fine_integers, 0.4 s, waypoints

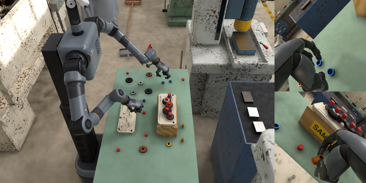R 361 -97 90, 4 0 -100, 98 19 4, 2, tips 17 32 107, 25 57 109, 6 44 67, -13 41 59. L 532 284 59, 0 0 -100, -98 21 0, 18, tips 17 -23 107, 26 -70 109, 6 -44 75, -13 -40 66. Base. Camera 528 -1193 1358, -10 71 -70, 99 9 -5
36145,-9713,8986,19840,23954,483,191,1679,3203,10728,2482,5682,10931,560,4406,6735,-1330,4072,5940,53218,28413,5904,-19743,24418,-37,1794,1720,-2262,10741,2609,-7017,10891,560,-4396,7515,-1310,-4014,6647,0,0,0

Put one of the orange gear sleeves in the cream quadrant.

31127,-8245,8238,20645,23074,757,0,1840,4167,10360,2386,4655,10312,560,4405,6467,-1330,4178,5735,53228,28444,5949,-19742,24412,-37,1844,1754,-2199,10713,2585,-7033,10896,560,-4397,7526,-1304,-4014,6644,1,0,-14
